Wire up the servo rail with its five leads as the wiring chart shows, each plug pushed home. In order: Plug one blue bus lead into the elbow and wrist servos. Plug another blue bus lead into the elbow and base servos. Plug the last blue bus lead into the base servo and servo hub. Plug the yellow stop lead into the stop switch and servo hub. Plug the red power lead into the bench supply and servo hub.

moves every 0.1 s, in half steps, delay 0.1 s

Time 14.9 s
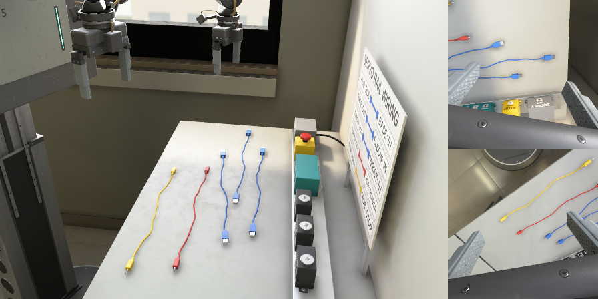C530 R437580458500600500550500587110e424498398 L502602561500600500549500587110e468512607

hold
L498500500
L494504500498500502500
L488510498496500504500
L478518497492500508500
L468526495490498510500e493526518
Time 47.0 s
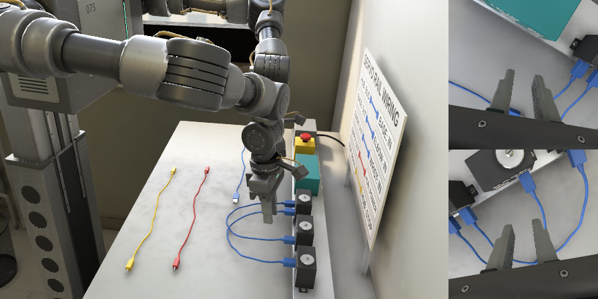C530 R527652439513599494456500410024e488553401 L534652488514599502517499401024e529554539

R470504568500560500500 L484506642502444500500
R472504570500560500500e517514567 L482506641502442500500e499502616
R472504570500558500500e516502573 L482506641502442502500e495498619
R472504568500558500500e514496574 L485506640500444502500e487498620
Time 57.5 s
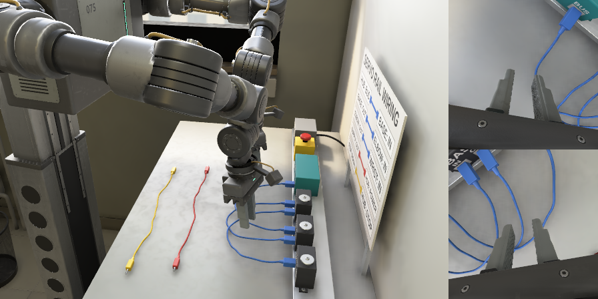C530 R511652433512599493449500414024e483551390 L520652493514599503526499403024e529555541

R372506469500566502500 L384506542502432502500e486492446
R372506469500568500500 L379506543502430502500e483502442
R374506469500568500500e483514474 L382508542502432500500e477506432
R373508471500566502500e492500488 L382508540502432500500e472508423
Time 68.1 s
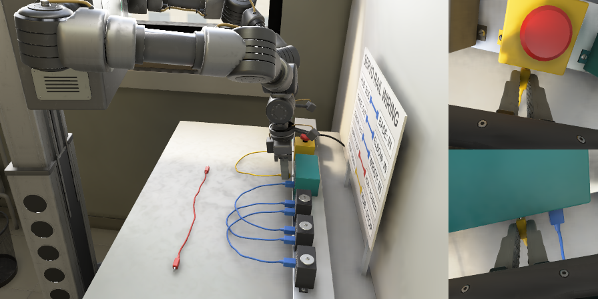C530 R545662496514599498485500401010e513560452 L550662532513599498485499401010e510559575

R540498495 L541500493
R535498494 L535500494
L525500496
R514498499 L515500497
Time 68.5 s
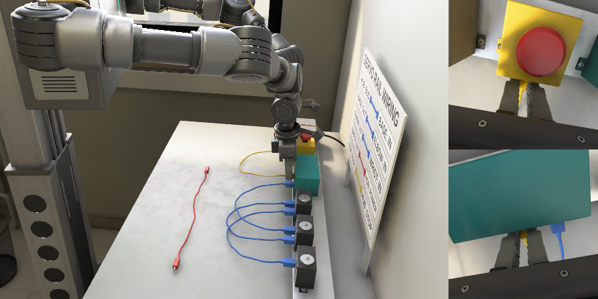C530 R548662496512599498485500401010e512561454 L553662532511599498485500401010e510560571

R504498500 L504500500
R499498502 L500500500
R496498500 L497500501
hold
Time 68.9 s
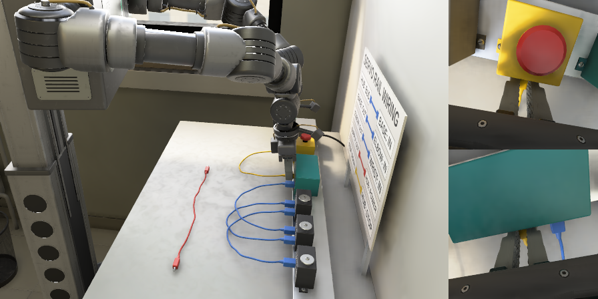C530 R548662496514599498485500401010e513560452 L553662532513599498485500401010e511559573

L498500499
hold
hold
R497498501500500500510 L498500499500500500510
hold
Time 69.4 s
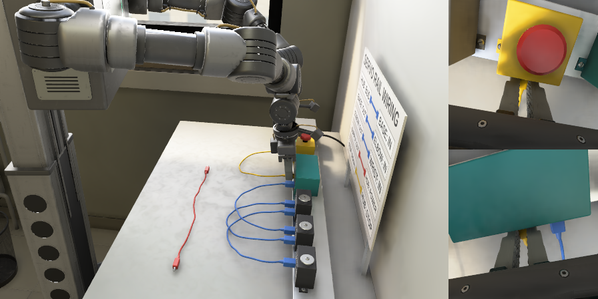C530 R548662496514599498485500401010e513560452 L553662532513599497485499401010e511559574

hold
hold
R493488501 L495490502
R481466501 L485472503
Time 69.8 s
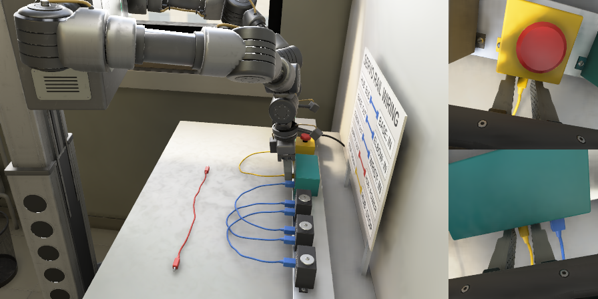C530 R547662496514599498485500401020e513560452 L552662532513599497485499401020e510559574

R459450487500508500500 L467454502500492500500
R436450462500522500500e510460441 L444446498500478500500
R417466431500538500500e508472424 L426460493500464500500e501470519
R412484407499550502500 L422478484500450500500e501490503
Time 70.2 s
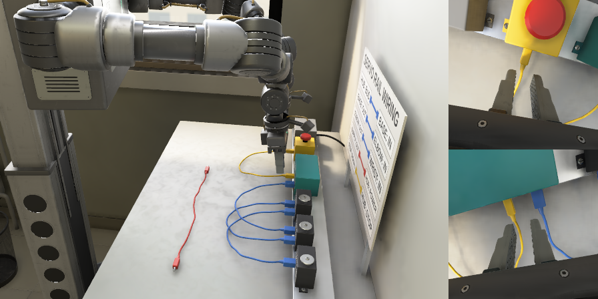C530 R539653492514599497477500403020e514554446 L545654532514599498494499400020e510555578

R412500396499556502500 L422498479502444501500
R412508391501558503500 L423506478501440503500
R410508395502558501500 L422506479501440503500
R410506399499558502500e487508417 L421504477500440500500e503508465
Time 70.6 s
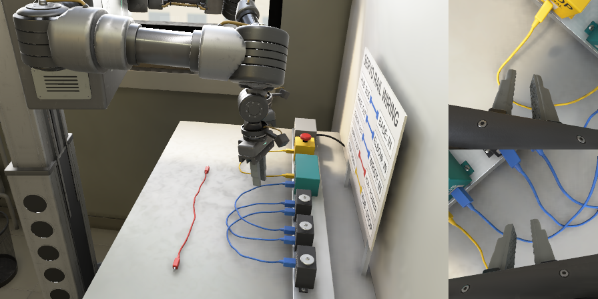C530 R522653473512599493444501417020e514553428 L530653528513599504530500405020e510555578

R408506403499558502500e489490434 L419504473500440500500e504496452
R412506403499558502500e487488438 L420504471500440500500e503488445
R411506400499558502500e480498429 L421504474501440503500e503490442
R411506400499558502500e473510421 L422504475501440503500e502492444
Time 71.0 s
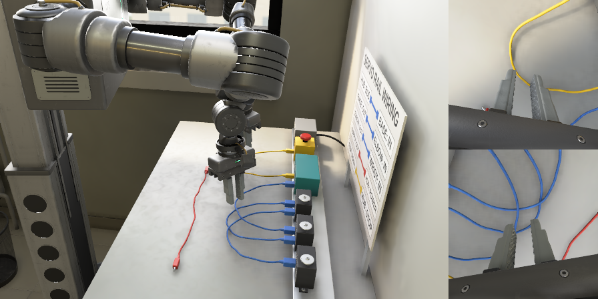C530 R505654454509599489417501444020e512553413 L515654523511599508565499424020e511555571

R410506399499558502500e469512416 L421504477502440501500e500492443
R410506399499558502500e462512412 L421506477500440500500e499502449
R411506400499556502500e455514408 L421506477500442500500e495498447
R414506404499554502500e445514405 L426504477499444502500e496502450
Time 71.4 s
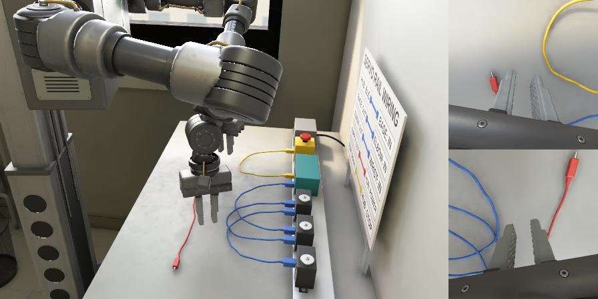C530 R488655434503599487402501479020e506555397 L500654518507599512589499454020e511554560

R425504417500548500500e444512411 L436504480501450503500
R440504435500538500500e450508429 L449502485501462503500
R462502458499524502500e466502454 L468502491500476500500
R481500480499512502500 L485500498500488500500
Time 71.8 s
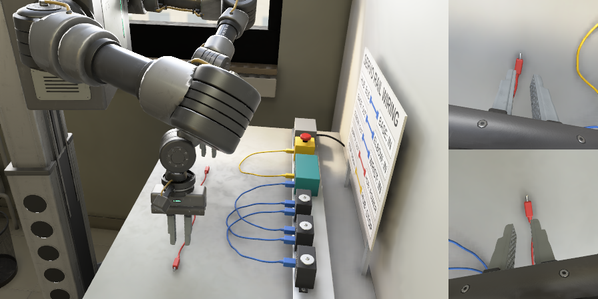C530 R475656419499599487400500509020e496557380 L488655514502599513598500483020e510555552

hold
hold
hold
R499530502500502500500 L503530499
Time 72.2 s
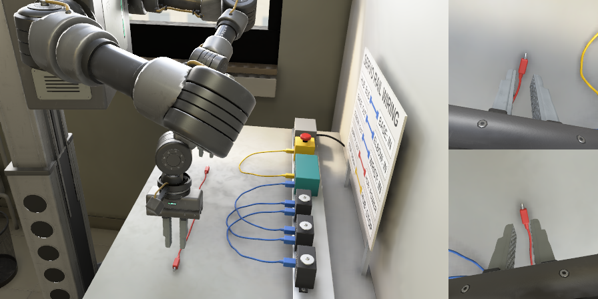C530 R474655418498599486401500512020e494557377 L487655514502599513599500486020e510556551

R500558504 L503560499501498498500
R498574503500502500500 L502576501
R502564501 L502566501
R500542500 L500542500
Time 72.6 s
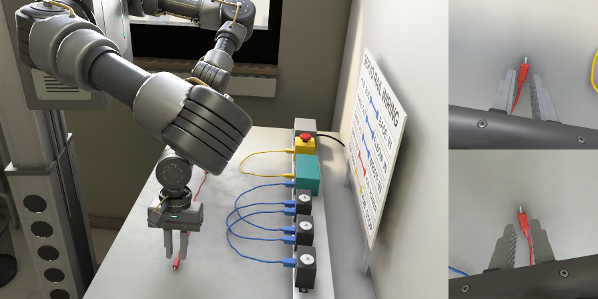C530 R474666418498599486401500513020e493564378 L488666514502599514599500487020e509563550

hold
hold
hold
L502500501
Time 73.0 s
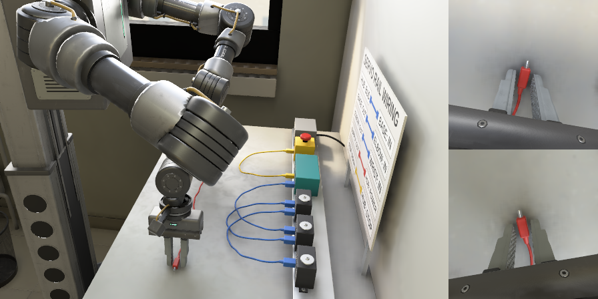C530 R474669418498599486401500513020e492568378 L488669514502599514599500487020e508567550

R500500500500500500479 L502500501500500500479
hold
hold
hold
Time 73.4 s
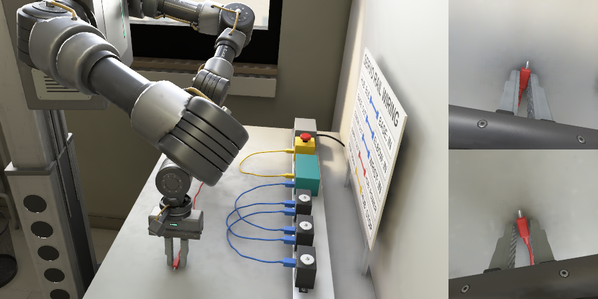C530 R474669418498599486401500513012e492569378 L488669514502599514599500487011e508567550

hold
hold
R500484500 L500488500
R500458500 L500466500
R510434515498494499500 L506442506500506500500
